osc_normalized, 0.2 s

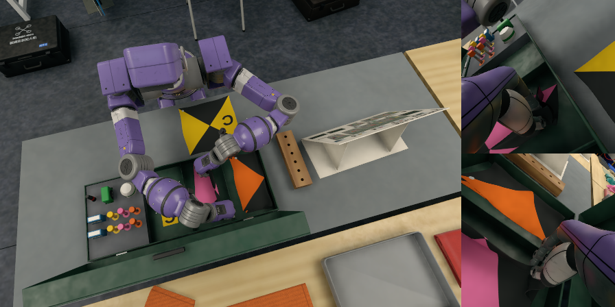R 617 64 37, 0 -8 -100, -1 100 -8, 0, tips 16 44 122, 22 56 125, 4 54 123, -13 52 122. L 430 48 36, 0 7 -100, 0 100 7, 0, tips 13 -38 124, 17 -52 126, 4 -49 125, -12 -47 121. Base. Camera 783 73 1022, -37 8 -93, 26 96 -2

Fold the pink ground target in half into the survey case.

[0.000, 0.000, 0.000, 0.000, 0.000, 0.000, 0.99, -0.004, -0.024, 0.012, 0.001, 0.012, 0.008, -0.001, 0.010, 0.003, 0.000, 0.013, 0.000, 0.000, 0.000, 0.000, 0.000, 0.000, 0.000, 1.00, -0.004, 0.025, 0.012, 0.004, -0.021, 0.009, -0.003, -0.027, 0.007, -0.003, -0.015, 0.004, 0.000, 0.000, 0.000]
